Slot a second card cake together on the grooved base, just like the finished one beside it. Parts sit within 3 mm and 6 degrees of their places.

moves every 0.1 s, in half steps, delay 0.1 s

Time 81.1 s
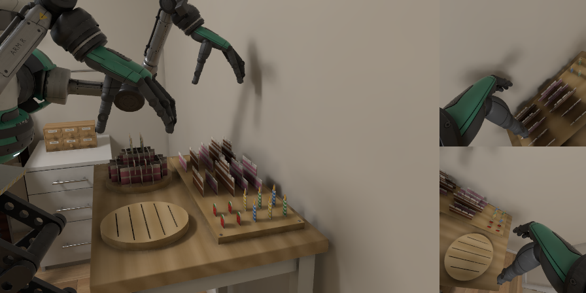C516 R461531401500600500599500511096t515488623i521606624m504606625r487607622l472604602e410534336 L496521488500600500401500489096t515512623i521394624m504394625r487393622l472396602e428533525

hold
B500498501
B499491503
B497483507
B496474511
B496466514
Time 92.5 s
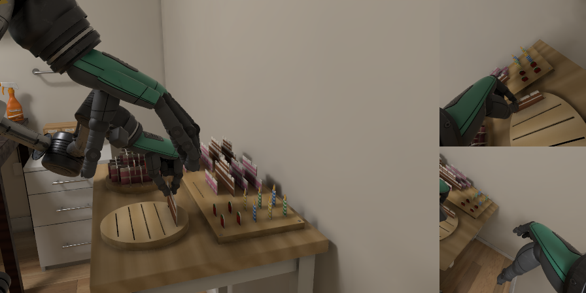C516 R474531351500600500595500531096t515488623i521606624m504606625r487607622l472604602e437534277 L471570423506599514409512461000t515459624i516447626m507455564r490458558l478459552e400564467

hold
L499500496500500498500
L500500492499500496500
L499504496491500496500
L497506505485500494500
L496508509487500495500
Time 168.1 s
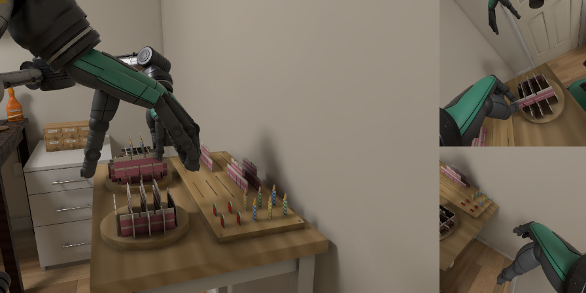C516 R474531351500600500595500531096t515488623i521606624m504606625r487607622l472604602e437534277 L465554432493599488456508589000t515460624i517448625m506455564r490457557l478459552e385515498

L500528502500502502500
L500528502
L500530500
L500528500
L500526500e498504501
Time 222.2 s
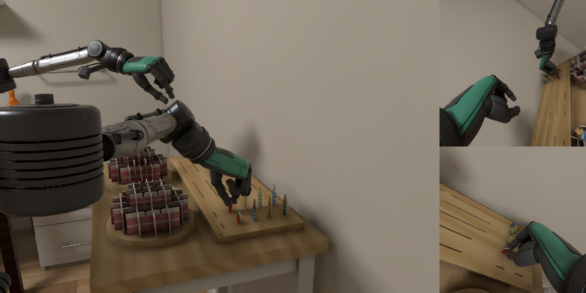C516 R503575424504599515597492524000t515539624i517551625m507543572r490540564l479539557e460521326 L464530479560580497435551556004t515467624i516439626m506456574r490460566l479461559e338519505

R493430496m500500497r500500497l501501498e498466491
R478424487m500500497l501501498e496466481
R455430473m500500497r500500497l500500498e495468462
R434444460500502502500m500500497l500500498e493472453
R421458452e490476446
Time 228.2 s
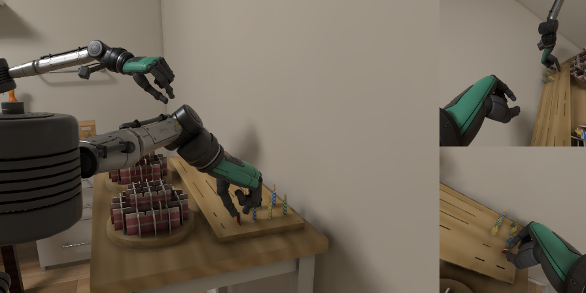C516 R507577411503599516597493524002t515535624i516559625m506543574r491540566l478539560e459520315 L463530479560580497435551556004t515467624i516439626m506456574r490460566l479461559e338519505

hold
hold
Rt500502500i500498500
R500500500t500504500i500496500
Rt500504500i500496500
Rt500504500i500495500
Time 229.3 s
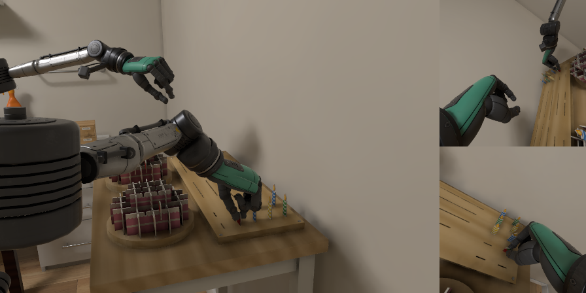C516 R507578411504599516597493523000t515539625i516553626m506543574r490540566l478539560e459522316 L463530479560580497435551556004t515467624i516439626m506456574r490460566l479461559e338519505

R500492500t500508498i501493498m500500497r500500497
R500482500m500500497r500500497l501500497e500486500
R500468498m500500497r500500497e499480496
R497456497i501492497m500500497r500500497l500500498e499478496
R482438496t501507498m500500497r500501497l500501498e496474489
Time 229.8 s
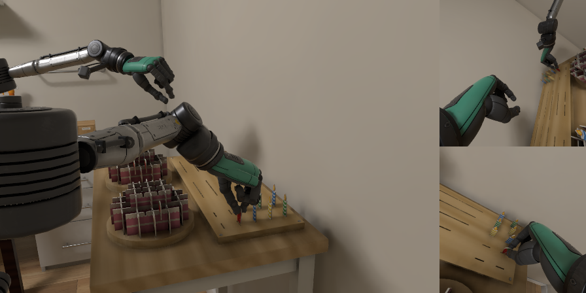C516 R507574411504599516597493523000t515541624i516553626m506543569r490540561l479539555e459519315 L463530479560580497435551556004t515467624i516439626m506456574r490460566l479461559e338519505

R463428493e494468482
R438430485m500500497e492468473
R419442479500502500500m500501498r499501499l500501499e489470467
R409448478500502502500
R404448479500502502500
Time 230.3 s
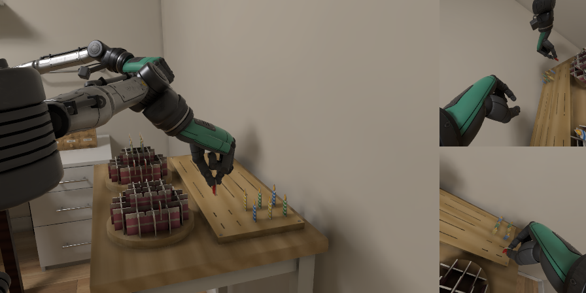C516 R493557408505599516597492522000t515540625i516553626m506544565r490541558l479541553e457512310 L463530479560580497435551556004t515467624i516439626m506456574r490460566l479461559e338519505

R402452479
R404458479500502502500
R406482480499502504500e493480488
R414510482e497492495
R443540489e501508502
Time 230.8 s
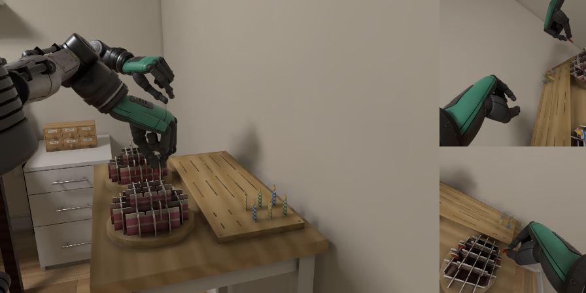C516 R468548402504599517598493521000t515540625i516553626m506544565r490542558l478541553e454506304 L463530479560580497435551556004t515467624i516439626m506456574r490460566l479461559e338519505

R477562494e505524505
R494558499500500502500e504522501
R498546500e504518501
R498522500
hold
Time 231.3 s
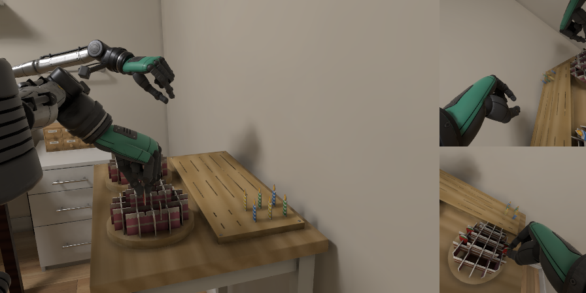C516 R463561401503599516598494521000t515540625i516553626m506544565r490542558l478541553e455510304 L463530479560580497435551556004t515467624i516439626m506456574r490460566l479461559e338519505

hold
R500500500
Rt502507498i501494498
R500506500498500500500t502506498i501495498
R502512500496502501500t502505498m500500501r500500501l500500501
R502514500t501504499i501496499m500500502
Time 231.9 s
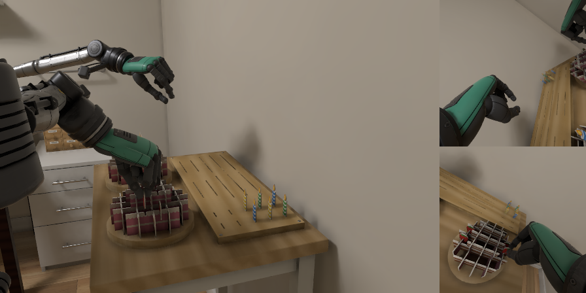C516 R463562401503599515598494521000t515541624i516553626m506544565r490542558l478541553e455511305 L463530479560580497435551556004t515467624i516439626m506456574r490460566l479461559e338519505

R502514500m500499502r500500502l501499502
R500514500t501503499m500499502r500500502
R500512500i500496499m500500502
R500512500m500500502r500500501l500500501
R502512500r500500501
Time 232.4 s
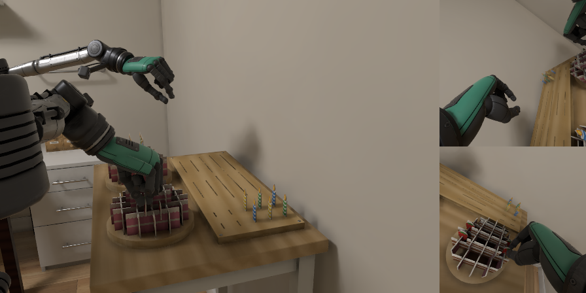C516 R463566401503599514598495520000t515540624i516553626m506544568r490541560l479540555e456512306 L463530479560580497435551556004t515467624i516439626m506456574r490460566l479461559e338519505

R500512500m500500501
R500510500r500500501
Rm500500501l501499501
hold
hold
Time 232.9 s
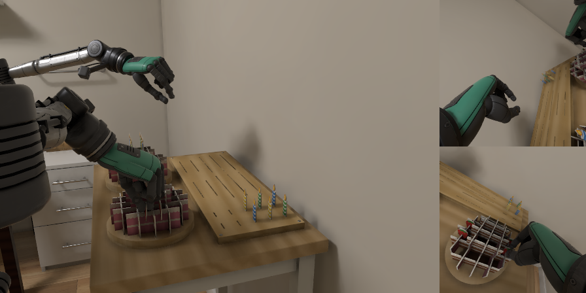C516 R463568402503599514598495520000t515540624i516553626m506544570r490541562l479540556e456514306 L463530479560580497435551556004t515467624i516439626m506456574r490460566l479461559e338519505

Rt500502499i500498499
Rt500501500i500499500l500501499
Rt500499500i500501500
Rt500498500i500502500
Rt500497500i499503500
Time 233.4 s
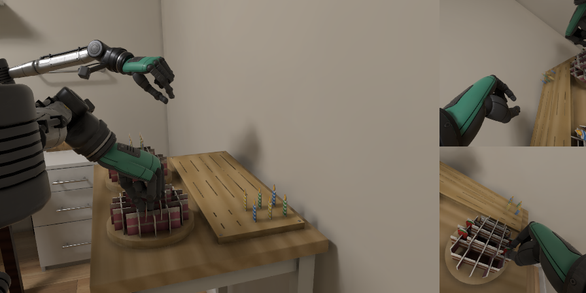C516 R463568402503599514598495520000t515538625i516553626m506544570r490541562l478540556e456514306 L463530479560580497435551556004t515467624i516439626m506456574r490460566l479461559e338519505

Rt501498500i499508501
Rt500496500i498512501m500500501r500500502l500500501
Rt500498500i499510501m500500503l500499503
Ri499506500m500500503r500499503
Rt500501500i500504500m500500503r500500502l501499502
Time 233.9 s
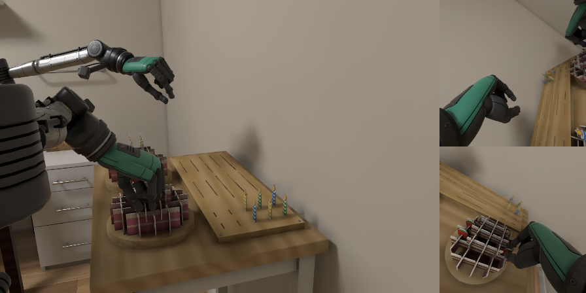C516 R463568402503599514598495520002t515534625i516558627m506544572r490541564l478540557e456514306 L463530479560580497435551556004t515467624i516439626m506456574r490460566l479461559e338519505

Ri500504500r500500502
Ri500504500r500500501l500500501
Ri499504500l500500501
Ri499504500
Ri499504500
Ri500505500
Ri500505500
Ri499505500
Ri499505500
Ri499505500
Ri500505500
Ri500504500
Ri499504500
Ri499504500
Ri499505500
Ri500505500
Ri500505500
Ri499505500
Ri499505500
Ri499505500
Ri500505500
Ri500505500
Ri499504500
Ri499504500
Ri499504500
Ri500505500
Ri500505500
Ri499505500
Ri499505500
Ri499505500
Ri500505500
Ri500505500
Ri499505500
Ri499505500
Ri499504500
Ri500504500
Ri500504500
Ri499505500
Ri499505500
Ri499505500
Ri500505500
Ri500505500
Ri499505500
Ri499505500
Ri499505500
Ri500505500
Ri500504500
Ri499504500
Ri499504500
Ri499505500
Ri500505500
Ri500505500
Ri499505500
Ri499505500
Ri499505500
Ri500505500
Ri500505500
Ri499505500
Ri499504500
Ri499504500
Ri500504500
Ri500505500
Ri499505500
Ri499505500
Ri499505500
Ri500505500
Ri500505500
Ri499505500
Ri499505500
Ri499505500
Ri500504500
Ri500504500
Ri500504500
Ri499505500
Ri499505500
Ri499505500
Ri499505500
Ri499505500
Ri500505500
Ri500505500
Ri500505500
Ri499504500
Ri499504500
Ri499505500
Ri499505500
Ri500505500
Ri500505500
Ri500505500
Ri499505500
Ri499504500
Ri499504500
Ri499504500
Ri500505500
Ri500505500
Ri499505500
Ri499505500
Ri499505500
Ri500505500
Ri500505500
Ri499505500
Ri499505500
Ri499504500
Ri500504500
Ri500504500
Ri499505500
Ri499505500
Ri499505500
Ri500505500
Ri500505500
Ri499505500
Ri499505500
Ri499505500
Ri500504500
Ri500504500
Ri499504500
Ri499505500
Ri499505500
Ri500505500
Ri500505500
Ri499505500
Ri499505500
Ri499505500
Ri500505500
Ri500505500
Ri499504500
R498498500i499504500
R498494500i499504500
R500482500i500505500
R500468500i500505500
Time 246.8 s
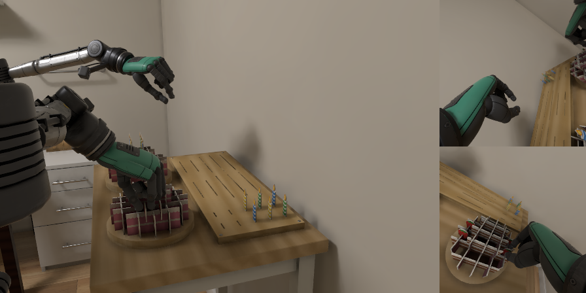C516 R463567402503599514598495520000t515535625i516557627m506544574r490541566l479539560e456514306 L463530479560580497435551556004t515467624i516439626m506456574r490460566l479461559e338519505

R509454504i499505500
R529440515499498498500i499505500e498468510
R553440529497498497500i499505500
R573456540494498499500i500505500
R586476545494498499500i500505500
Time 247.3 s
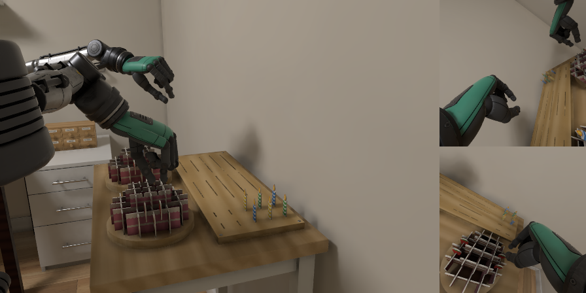C516 R471554406504599513598494521001t515535625i516557627m506544574r490540566l479539560e456508308 L463530479560580497435551556004t515467624i516439626m506456574r490460566l479461559e338519505

R594486547495498497500i499505500e509494547
R594492547495498495500i499505500e508494553
R592492546495500495500i499504500e507498557
R591492548495500495500i500504500e506502563
R591496548495498495500i500504500e503504566
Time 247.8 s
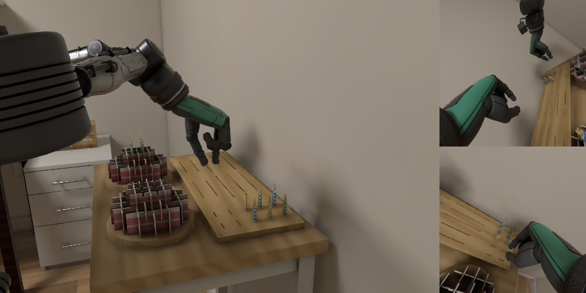C516 R495551418505600507597493523001t515535625i516557627m506544574r490540566l479539560e458506322 L463530479560580498435551556004t515467624i516439626m506456574r490460566l479461559e338519505

R592506546i499505500e500508568
R588520544497498495500i499505500
R573544538495498495500i499505500
R547566526i500505500
R526576512i500505500
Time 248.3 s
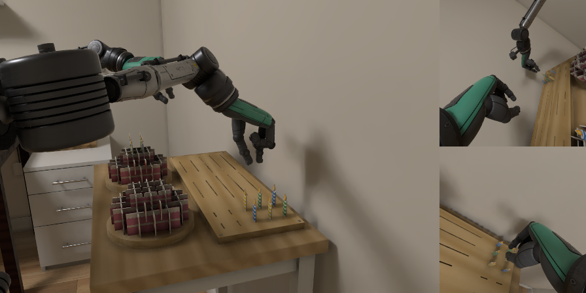C516 R517557429507600502597492525001t515535625i516557627m506544574r490540566l479539560e458510340 L463530479560580497435551556004t515467624i516439626m506456574r490460566l479461559e338519505

R510572502i499505500
R500558498i499505500
R499542498i499505500e502514500
R500526500i500504500e500504502
R500512500i500504500
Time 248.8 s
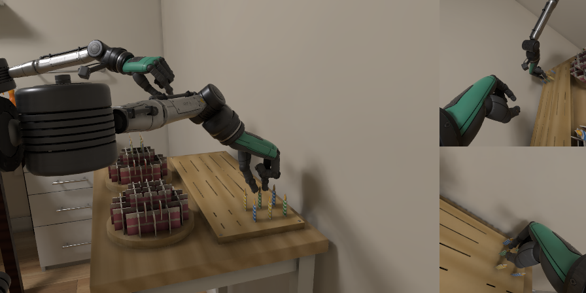C516 R519572430508600503596491525001t515535625i516557627m506544574r490541566l479539560e458518343 L463530479560580497435551556004t515467624i516439626m506456574r490460566l479461559e338519505

Ri500504500
Ri499505500
Ri499505500
Ri499505500
Ri499505500
Ri499505500
Ri500505500
Ri500505500
Ri500505500
Ri499505500
Ri499504500
Ri499504500
Ri499504500
Ri500505500
Rt500504500i501496499
Rt500506500i501494499
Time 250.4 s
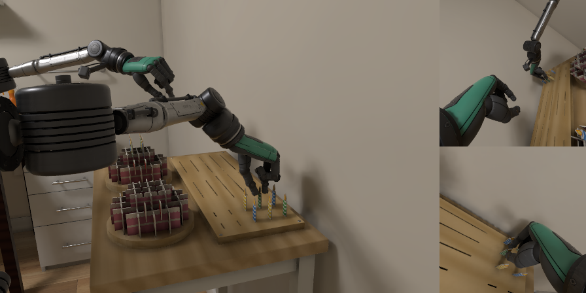C516 R519573430508600503596491525000t515535625i516557627m506544574r490541566l479539560e458518343 L463530479560580497435551556004t515467624i516439626m506456574r490460566l479461559e338519505

Rt500506500
R500492500t500502499i500497499
R500484500t500505497i501491497m500500499r500500499l500500499
R500468500t501510496i502487495m500500497r500500497l501500497
R498452500t501513496i502486495
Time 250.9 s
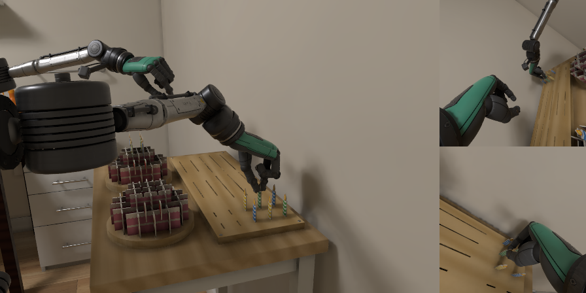C516 R519571430509600503596491525000t515538624i517551625m506544573r490541565l478539559e458517343 L463530479560580497435551556004t515467624i516439626m506456574r490460566l479461559e338519505

R490430498m500500497r500500497l501501497
R478414497m500500497r500500497l501500497
R450418496t502513495m500500497l500500498e499454479
R422436492500502500500i502489496m500500497r500500497l500500498e499456471
R404460490e499468469
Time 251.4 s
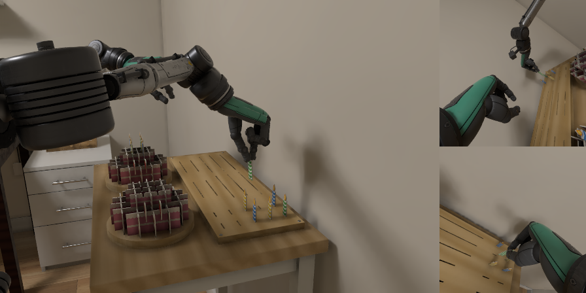C516 R512552429509600503596491525000t514538624i517550625m506544568r490540561l479539555e458509340 L463530479560580497435551556004t515467624i516439626m506456574r490460566l479461559e338519505

R396474490m500500497r500501497l500501498e499478471
R389486490500502502500e498482481
R389488490m500500497l500501498e497482487
R391490491500502502500m500501498r499501498e496480493
R397490492500502502500
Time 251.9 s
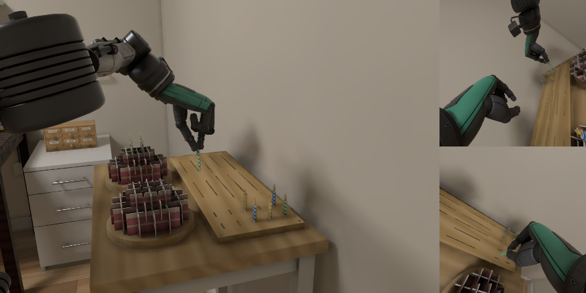C516 R484547426510599503597490523000t514538624i517550625m506544564r490541557l478541552e457503333 L463530479560580497435551556004t515467624i516439626m506456574r490460566l479461559e338519505

R407498492500502502500
R421504494
R446518495
R467526498
R486520499
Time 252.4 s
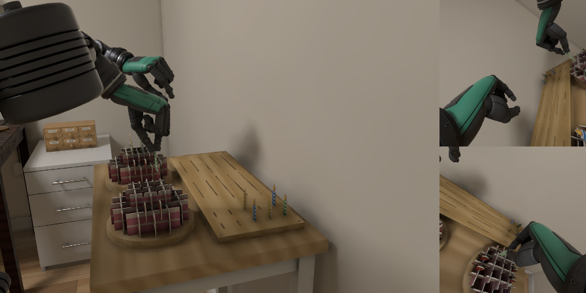C516 R464548425509599504597490522000t514538624i517550625m506545563r490542556l478541551e457501334 L463530479560580497435551556004t515467624i516439626m506456574r490460566l479461559e338519505

hold
hold
R500500500500502500500t503513496m500500499r500501500l500501500
hold
hold
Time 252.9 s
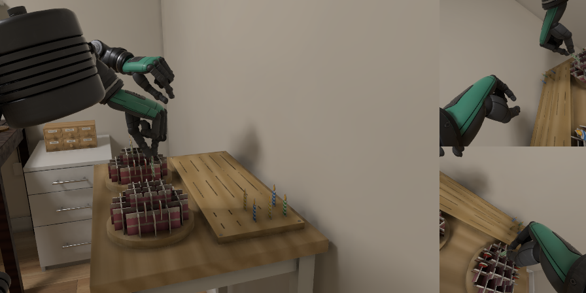C516 R463550425509600503597490521000t515538624i517550625m506545563r490542556l478542551e457502335 L463530479560580497435551556004t515467624i516439626m506456574r490460566l479461559e338519505

hold
hold
R502506499499506506500t503511496i502492497
R504512499498512510500t503509497i501494498
R502516499t502507498i500495499m500500501
R500514500t502507498i500497499m500500502r500500501l501499501
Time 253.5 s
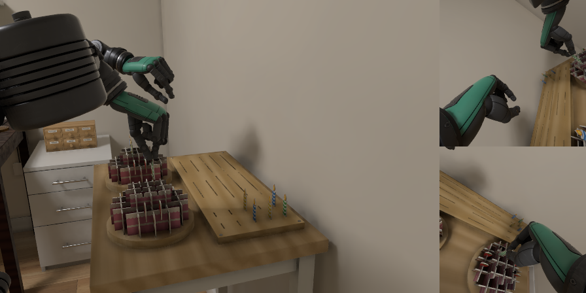C516 R464551425505600502599495516000t515538624i517550625m506545563r490543556l478542551e457503336 L463530479560580497435551556004t515467624i516439626m506456574r490460566l479461559e338519505

R500514500t502506499m500500503r500499502l501499502e500500502
R500514500m500499503r500499503l501499502
R498512500t501504499m500499503l501499502
R498512500i500496499r500500502l500499502
R500510498m500500502r500500502
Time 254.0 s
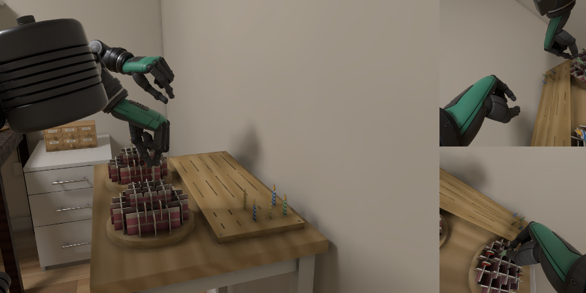C516 R463555425505600502599495516000t516538625i517552626m506544567r490541559l479540554e457504336 L463530479560580497435551556004t515467624i516439626m506456574r490460566l479461559e338519505

R500510498m500500502l500500501
Rl501500501
Rt501504499
Rm500500501r500500501
Rl500500501
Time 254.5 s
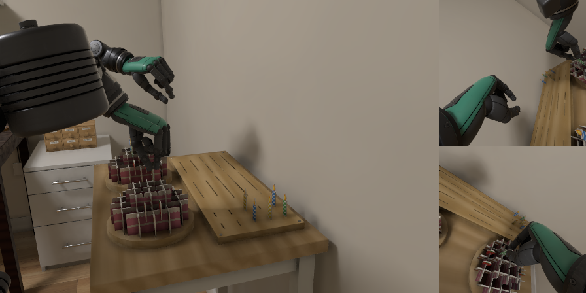C516 R464557424505600502599495516000t515538625i517551626m506544569r490541561l479540555e458505336 L463530479560580497435551556004t515467624i516439626m506456574r490460566l479461559e338519505

hold
R500500500
hold
R500502500
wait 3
Rt500502499i500499499
Rt499500500i500501500
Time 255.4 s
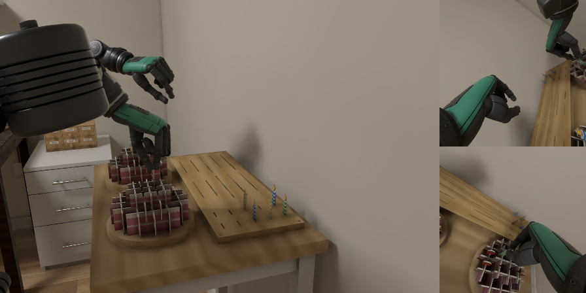C516 R464557424505600502599495516000t515538625i517551625m506544570r490541562l478540556e458505336 L463530479560580497435551556004t515467624i516439626m506456574r490460566l479461559e338519505

Rt500499500
Rt500499500i499503501
Rt500499500i499504501
Rt500498500i499505501
Rt501496500i499511501m500500502r500499502l500500501
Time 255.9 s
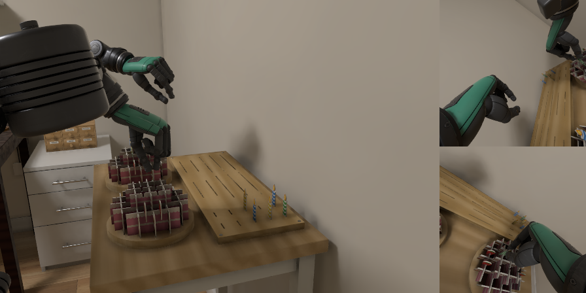C516 R464557424505600502599495516000t515535625i517551626m506544570r490541562l478540556e458505336 L463530479560580497435551556004t515467624i516439626m506456574r490460566l479461559e338519505

Rt500498499i498511501m500500503r500500502l500500502
Rt500501499i499510501m500500503r500499503
Ri499506500m500500502r500500502
Rt500502500i500505500m500500502l501500501
Ri499505500r500500501
Ri499505500
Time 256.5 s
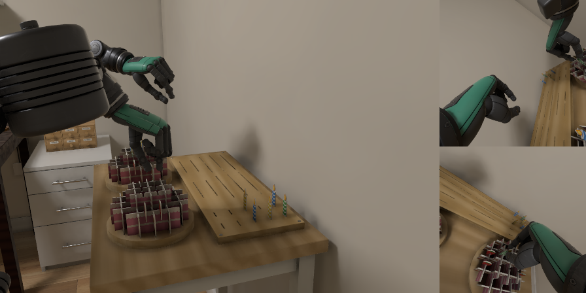C516 R464557424505600502599495516001t515534624i516557627m506543574r490541566l479540559e458505336 L463530479560580497435551556004t515467624i516439626m506456574r490460566l479461559e338519505

Ri499505500l500499501
Ri500505500
Ri500505500
Ri500504500
Ri499504500
Ri499505500
Ri499505500
Ri499505500
Ri500505500
Ri500505500
Ri500505500
Ri499505500
Ri499505500
Ri499505500
Ri499504500
Ri500504500
Ri500505500
Ri500505500
Ri499505500
Ri499505500
Ri499505500
Ri499505500
Ri500505500
Ri500505500
Ri500505500
Ri499504500
Ri499504500
Ri499505500
Ri499505500
Ri500505500
Ri500505500
Ri500505500
Ri499505500
Ri499505500
Ri499505500
Ri499504500
Ri500504500
R500488500i500505500
R500468500i500505500
R504442499i499505500
R509416498i499505500e491464496
R532420495i499505500e491464488
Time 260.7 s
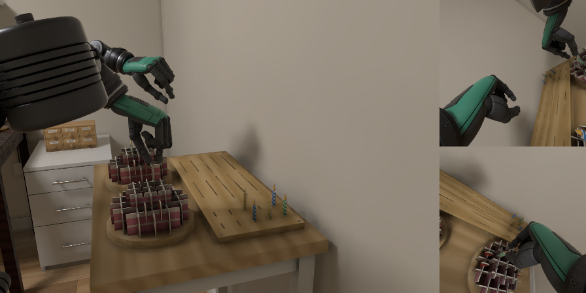C516 R464551424505600502599495516001t515535624i516557627m506543574r490540566l479539560e457503336 L463530479560580497435551556004t515467624i516439626m506456574r490460566l479461559e338519505

R569452488499496498500i499505500
R595488481500494498500i500505500
R606520478500494498500i500505500 L502502499500500500500
R606534480500494498500i500505500 L502500499
R604540479500494498500i499504500e507528477
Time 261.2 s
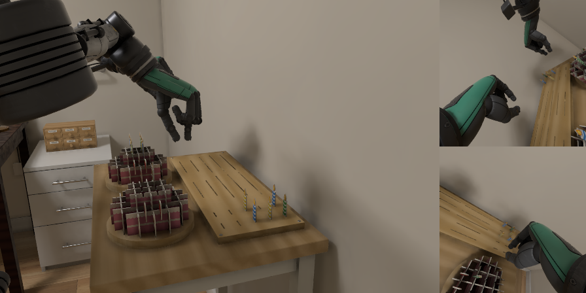C516 R482541421506600502598494519001t515535624i516557627m506543574r490540566l479539560e457501330 L463530479560580497435551556004t515467624i516439626m506456574r490460566l479461559e338518505

R601544481501496496500i499504500e506526483
R599552480501496496500i499505500e506528491
R588562484501496496500i499505500
R569576486501496496500i500505500
R545580490i500505500
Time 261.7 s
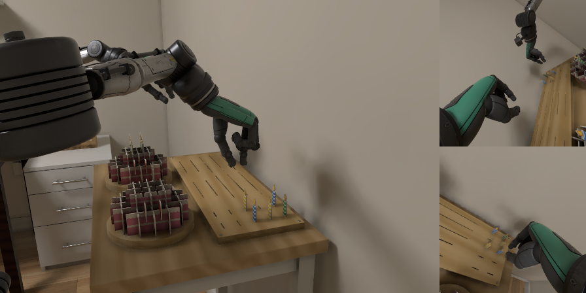C516 R508554416507600502597493523001t515535624i516557627m506543574r490540566l479539560e459508326 L464530479561580497435551556004t515467624i516439626m506456574r490460566l479461559e338519505

R522576495i500505500
R506562499i499505500
R500544500i499505500
R498526500i499505500e500506500
R498512500i499504500
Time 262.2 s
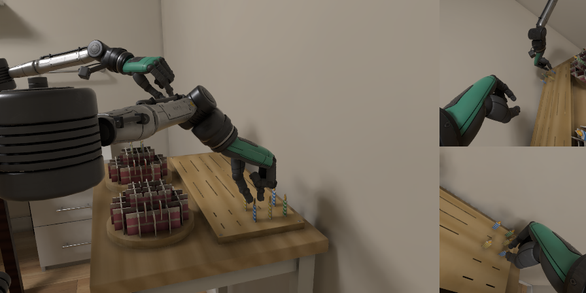C516 R515571415508600502597492524001t515535624i516557627m506543574r490540566l479539560e460517326 L464530479560580497435551556004t515467624i516439626m506456574r490460566l479461559e338519505

Ri500504500
Ri500504500
Ri500505500
Ri499505500
Ri499505500
Ri499505500
Ri499505500
Ri500505500
Ri500505500
Ri500505500
Ri499505500
Ri499505500
Ri499505500
Ri499505500
Ri500505500
Ri500504500
Ri500504500
Rt500505500i501493498
hold
R500496500t500505500
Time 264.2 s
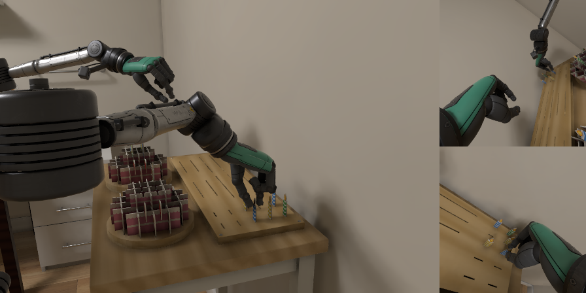C516 R515573415508600502597491524000t515536624i517554626m506543574r490540566l479539560e460517327 L464530479560580497435551556004t515467624i516439626m506456574r490460566l479461559e338519505

R500490500t500503499i500496499
R498478500t501508497i501492497m500500498r500500498l500501499
R498462500t501513495i502488495m500500497r500500497l501500497
R496446501t501513495i502487495m500500497l501500497
R494428501i502491496m500500497r500500497l501501497
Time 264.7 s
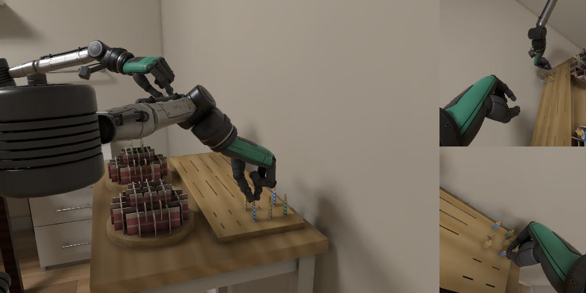C516 R515569415508600502597491524000t515540624i517547624m506544573r490540564l479539558e459516326 L464530479560580497435551556004t515467624i516439626m506456574r490460566l479461559e338519505

R481416502i502490496m500500497r500500497l501500497e495460495
R458416504m500500497r500500497l500500498e494456492
R435426507m500500497r500500497l500500498e493460494
R418440509500502500500m500500497r500501497l500500498e493464496
R407450511m500500497l500501498
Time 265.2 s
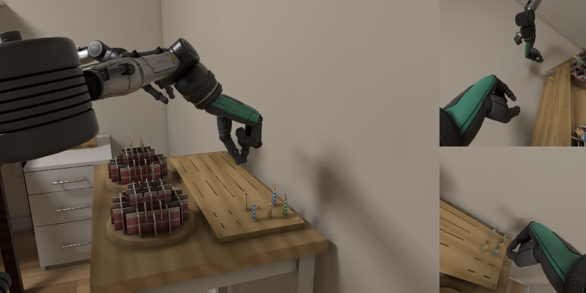C516 R506549416509600503597491524000t514540624i518549625m506544568r490540560l479539554e458506325 L464530479560580497435551556004t515467624i516439626m506456574r490460566l479461559e338519505

R403462512m500500497r500501498l500501498
R402466514500502500500
R400470513m500501498r499501499l500501499
R398470513500502502500r499501499l500501499e493472521
R398474515500502502500m500501499e490468526
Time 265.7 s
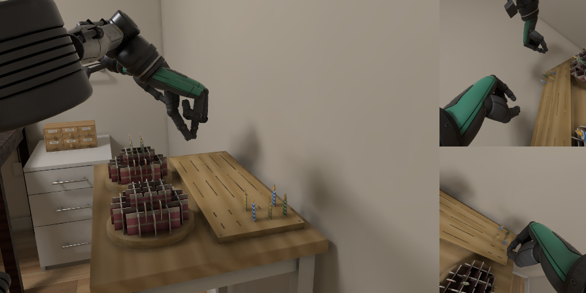C516 R482538419510599503597490522000t514539624i518549625m506544564r490541557l478541552e457500326 L464530479560580497435551556004t515467624i516439626m506456574r490460566l479461559e338519505

R402486514r500501499
R410514514500502500500
R432540511
R462560505
R485562501
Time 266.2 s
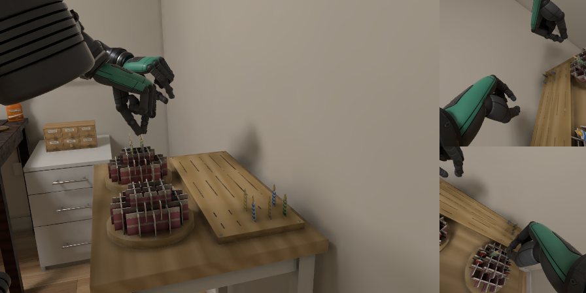C516 R458539422510599503597489521000t514539624i518549625m506545563r490543556l478542551e455496334 L463530479560580497435551556004t515467624i516439626m506456574r490460566l479461559e338519505

R498552500500500502500e505518503
R500534500e501506502
Re502506499
hold
hold
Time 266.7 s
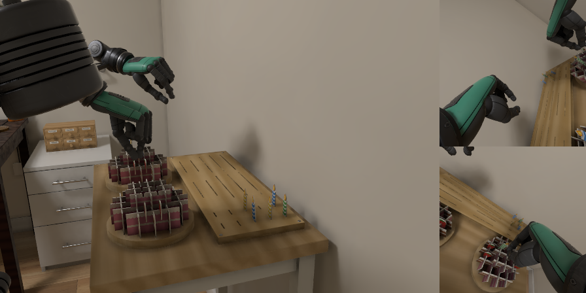C516 R456550422509600503597490521000t514539624i518549625m506545563r490543556l478542551e456500335 L464530479560580497435551556004t515467624i516439626m506456574r490460566l479461559e338519505

hold
R519486498498500500500t502510497i501491496
R542476498496500499500t502505499i500498499m500499504r500498502l500499501
R571490496492498498500t501498500i498507500m500499506r500498507l501498506
R592514495488498497500t501495501i498510501m500498508r500499506l501497506e503506488
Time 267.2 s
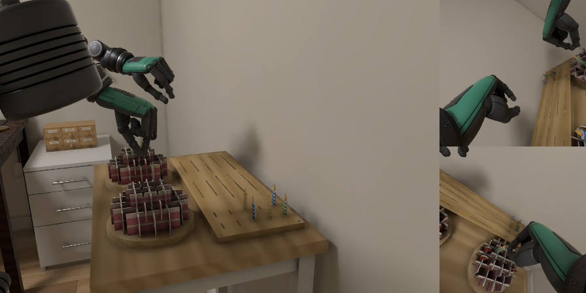C516 R460547422510600502597490521000t514539624i518549625m506545564r490542556l478541551e456500334 L464530479560580497435551556004t515467624i516439626m506456574r490460566l479461559e338519505

R606528494488498497500m500499507r500499504l501499506e504512493 L500500500
R610528495489498495500m500500505r500500502e503512495
R610528495489498495500t500499500r500500502l500500502e503514505
R606528494489498495500r500500502
R604530494489498495500r500500502l500500501
